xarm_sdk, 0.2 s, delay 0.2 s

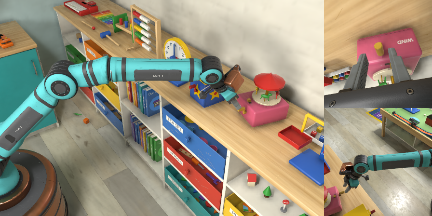R 1126 247 108, 48 26 -84, -48 88 0, 35. Camera 1047 -869 917, -16 78 -60, 98 18 -3
arm.set_servo_cartesian([1126.2, 246.8, 108.0, -179.9, 33.3, -151.1])
arm.set_gripper_position(270)

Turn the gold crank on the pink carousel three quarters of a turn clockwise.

arm.set_servo_cartesian([1147.2, 259.8, 72.6, -180.2, 33.9, -151.8])
arm.set_gripper_position(216)
